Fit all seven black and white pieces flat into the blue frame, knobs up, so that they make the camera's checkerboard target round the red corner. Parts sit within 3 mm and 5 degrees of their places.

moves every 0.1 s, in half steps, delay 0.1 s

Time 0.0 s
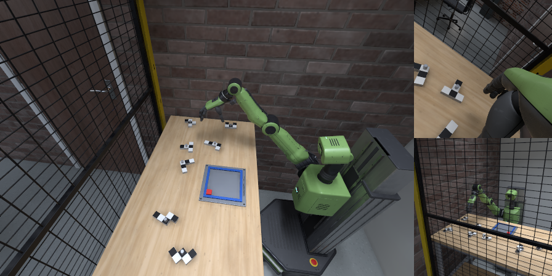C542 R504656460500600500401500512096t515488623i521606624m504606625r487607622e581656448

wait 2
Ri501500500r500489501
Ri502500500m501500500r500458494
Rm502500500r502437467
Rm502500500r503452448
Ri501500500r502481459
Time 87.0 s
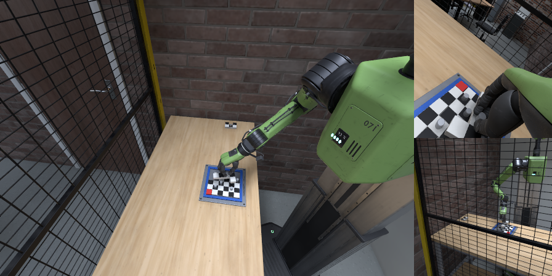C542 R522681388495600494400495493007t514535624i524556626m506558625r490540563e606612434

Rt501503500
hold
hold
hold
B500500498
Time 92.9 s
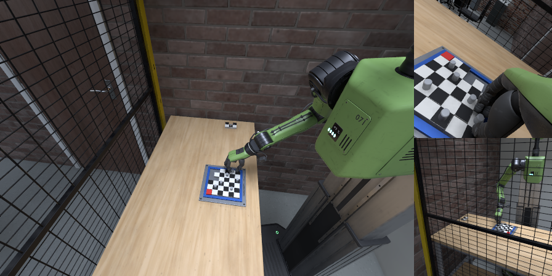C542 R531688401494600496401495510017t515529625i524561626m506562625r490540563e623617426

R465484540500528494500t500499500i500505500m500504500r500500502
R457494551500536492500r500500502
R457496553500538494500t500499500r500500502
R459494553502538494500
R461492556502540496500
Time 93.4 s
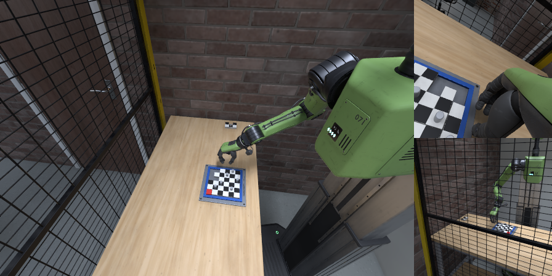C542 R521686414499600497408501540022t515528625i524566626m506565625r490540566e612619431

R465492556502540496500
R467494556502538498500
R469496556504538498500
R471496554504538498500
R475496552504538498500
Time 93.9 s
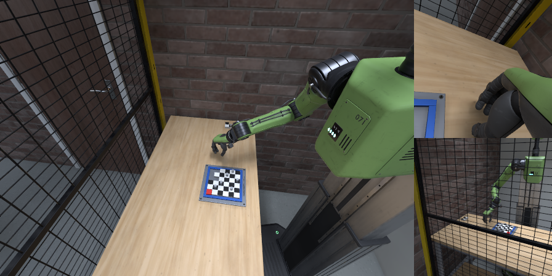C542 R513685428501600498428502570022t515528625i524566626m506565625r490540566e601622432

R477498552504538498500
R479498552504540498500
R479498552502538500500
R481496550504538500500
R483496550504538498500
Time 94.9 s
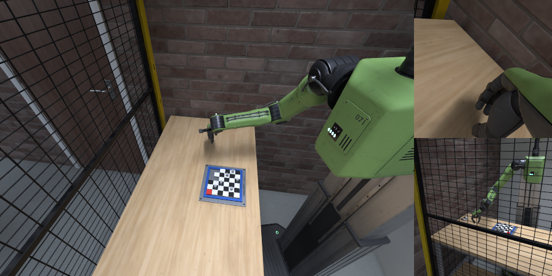C542 R503685454502600501493499600022t515528625i524566626m506565625r490540566e577625430

R493496542504538498500
R495496542504538500500
R497498542504538500500
R499498540502538498500
R502498538502538498500
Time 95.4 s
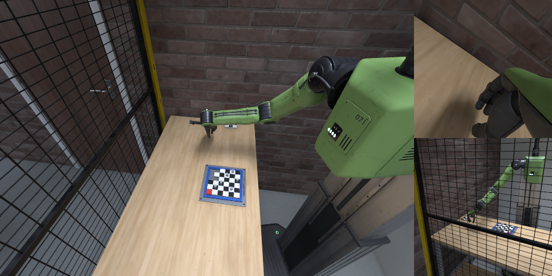C542 R501685465504600502529497596022t515528625i524566626m506565625r490540566e564623428

R502496536502538500500
R504496536504538500500
R508496534504538500500
R510496532504538500500
R510494528502538500500
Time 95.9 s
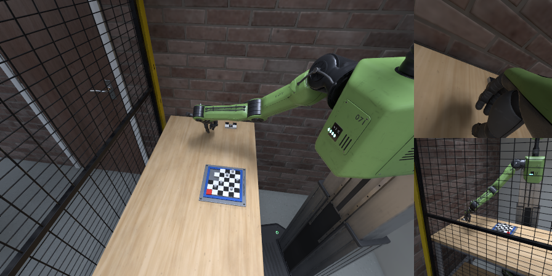C542 R502684474505600503561495579022t515528625i524566626m506565625r490540566e552618427

R512494524502536500500
R512494518502528500500
R510494512502520500500
R506496504502510500500
hold
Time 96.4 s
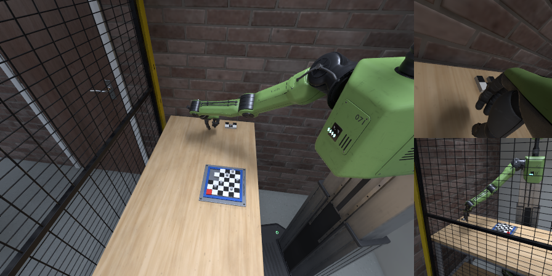C542 R504683478506600503577494563022t515528625i524566626m506565625r490540566e544613427

hold
R500500500500500500500
hold
hold
B500500498
B500500489
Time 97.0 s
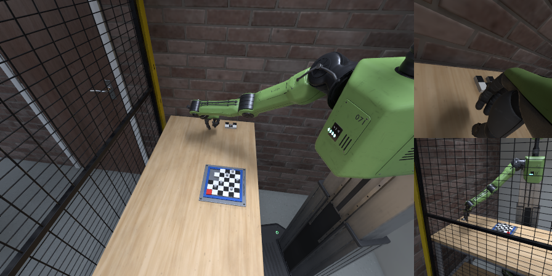C542 R505683478506600503577494563022t515528625i524566626m506565625r490540566e544613427

B500500471
R502500502 B500500454
R504500504 B500500444
B500500445
B500500454
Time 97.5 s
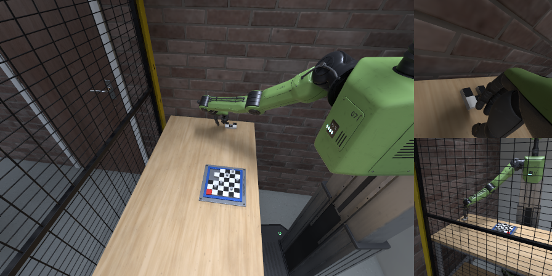C542 R526683492506600502585493552022t515528625i524566626m506565625r490540566e559613437

B500500471
hold
R495500495
R497500496
hold
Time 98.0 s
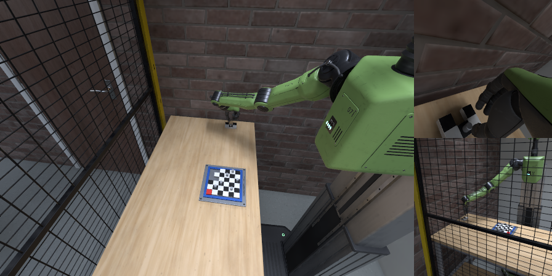C542 R536683497506600502589494545022t515528625i524566626m506565625r490540566e564613439

hold
R502512502500500502500
R503524504499498504500
R502536502497496505500
R500540502497496507500t500507500i500494500m500495500
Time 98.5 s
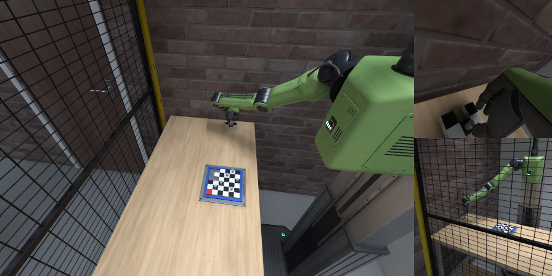C542 R537687498504600501589496546022t515528625i524566626m506565625r490540566e563613438

R500534500499496506500i500493500
R500524500501496506500t500507500i500493500m500495500
R502514500t500507500i500493500m500495500
Rt500506500i500493500m500495500
R500502500t500502499i499494499m500499499
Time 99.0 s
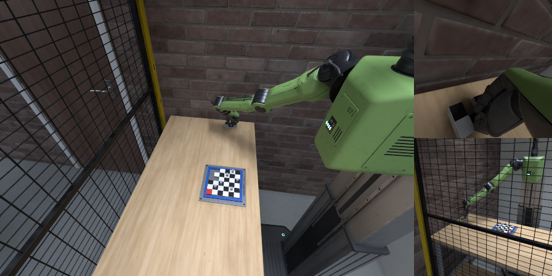C542 R537694498500600501587500549006t515536626i524557626m506559626r490540566e561613437

R500502500498500500500t501506498i499497499m500498499r500500499
Rr500500498
hold
Ri499498499r500500498
hold
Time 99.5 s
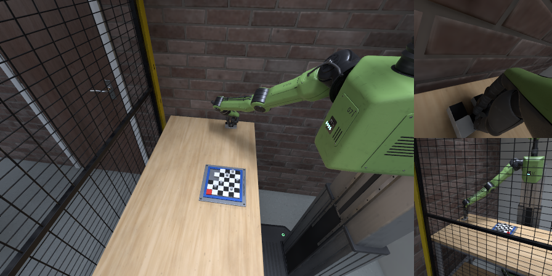C542 R537694498500600500587500549005t515537625i524556626m506558626r490540563e560612437

R500498500
R500482498501500496500
R498462500503498493500
R493450505505488493500
R489450506505478497500
R487468505506470499500
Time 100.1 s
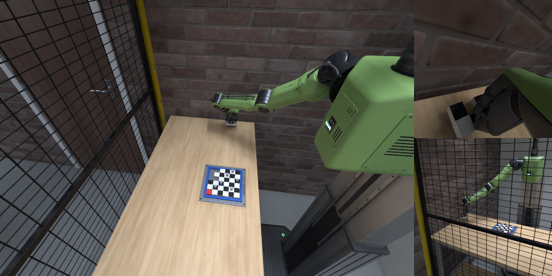C542 R535685499504600503583495556005t515537625i524556626m506559626r490540563e568615439

R486486503504466501500
R485496499502464502500
R485498497502464502500
R487496495505462503500
R489496494505462503500
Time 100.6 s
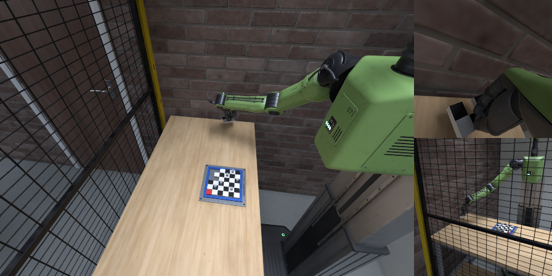C542 R531682499501600508560493580005t515537625i524556626m506559626r490540563e580619439

R490496492504464501500
R490496490504464501500
R489496486504464501500
R491496485504464501500
R491494487504464501500
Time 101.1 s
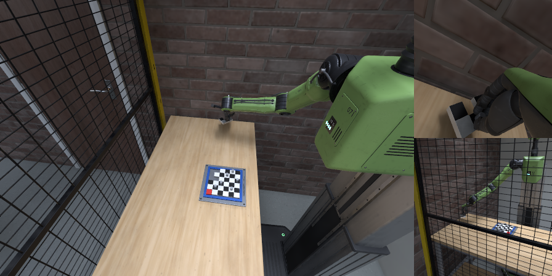C542 R529681496497599512529490595005t515537625i524556626m506559626r490540563e592619441

R493494487506464501500
R494494483504464501500
R494494481504462501500
R494494481504462501500
R494492483505464503500
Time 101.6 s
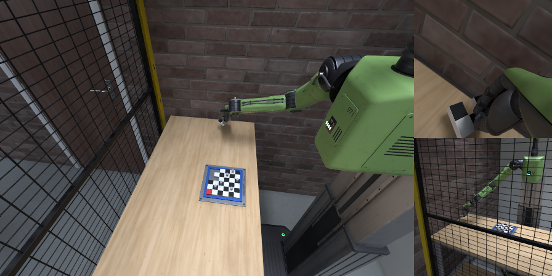C542 R527679492492599515495485599005t515537625i524556626m506559626r490540563e603616444

R494490483505464503500
R496490480504464501500
R495492476504464499500
R494492473504464501500
R495490475504462501500
